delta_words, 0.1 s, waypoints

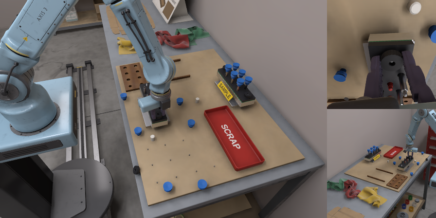R -18 590 536, 0 100 0, -90 0 -44, 27. Base. Camera 683, -1 73 69, 100 2 0

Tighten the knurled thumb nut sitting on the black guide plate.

R left 1 near 13 cw 53 close 9 B500500500
